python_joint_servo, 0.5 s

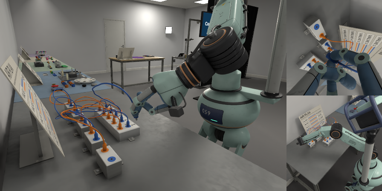R joints -30 46 68 -61 65 115, 657 172 213, 51 -58 -64, 34 -55 77, 18, tips 0 28 102, 10 -5 140, -12 -1 143. Torso joints 286. Base. Camera 876 538 390, -53 -80 -30, -84 55 1
arm.servo_j([-0.532, 0.800, 1.183, -1.069, 1.142, 2.012])
arm.gripper.move(0.018)
arm.move_thumb(0.000, 0.028, 0.102)
arm.move_index(0.010, -0.005, 0.140)
arm.move_middle(-0.012, -0.001, 0.143)
torso.move(0.286)
base.move(0.000, 0.000, 0.000)

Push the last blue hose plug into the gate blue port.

arm.servo_j([-0.466, 1.043, 1.073, -1.263, 1.081, 2.189])
arm.gripper.move(0.017)
arm.move_index(-0.009, -0.004, 0.130)
arm.move_middle(0.009, -0.005, 0.130)
